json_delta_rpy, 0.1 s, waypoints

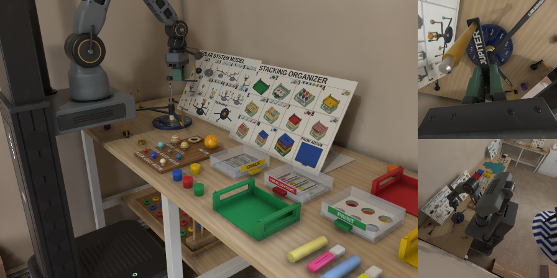R 418 -14 962, 0 0 -100, -85 -53 0, 12. Base. Camera -354 -1303 1285, 54 76 -37, 81 -58 -2

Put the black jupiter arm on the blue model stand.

{"arm": {"position": {"x": -0.4, "y": -0.9, "z": -19.0}, "grip": 0.00}, "base": {"forward": 0.2, "left": 0.0, "turn_left": 0.0}}
